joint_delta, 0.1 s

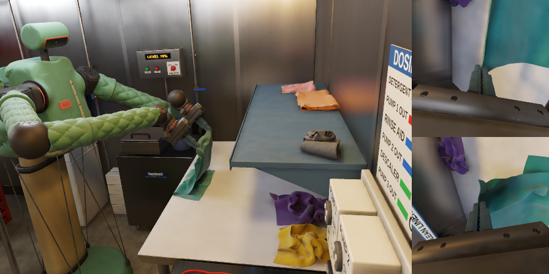R joints 88 45 -96 115 -137 63 -20, 842 -109 1129, 70 16 -70, -68 -16 -72, 2. L joints 52 35 -52 117 27 -89 -36, 823 115 1128, 72 -4 -70, -70 4 -72, 2. Torso joints 801. Base. Camera 1308 -1341 1646, -30 89 -34, 95 30 -8

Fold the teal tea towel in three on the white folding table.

R500500500500501501500498 L500500500500500499500501 B500500500
